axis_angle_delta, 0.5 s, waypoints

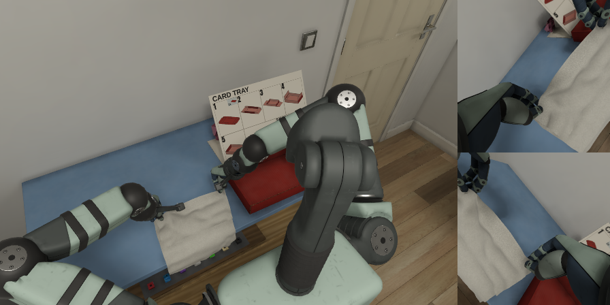R 446 -45 155, -12 9 -99, 98 14 -11, 0, tips 13 38 102, 14 48 105, 3 45 104, -11 41 103. L 443 153 142, -12 -9 -99, -98 14 11, 0, tips 15 -41 102, 19 -52 106, 4 -52 105, -11 -45 102. Base. Camera -87 206 911, 62 -33 -71, -47 -88 0

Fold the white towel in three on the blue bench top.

right position: 5.2 -0.2 -1.2; rotation: 0.17 -0.99 0.01 4.8; thumb: 0.3 2.0 -1.1; index: 0.3 -1.7 -0.7; middle: 0.1 -0.4 -0.2; ring: 0.0 0.0 0.0
left position: 4.9 -0.1 -1.1; rotation: -0.18 -0.98 0.01 5.2; thumb: 0.1 -1.9 -1.0; index: -0.2 1.7 -0.7; middle: 0.0 0.8 -0.4; ring: 0.0 0.0 0.0
base: 0.0 0.0 0.0
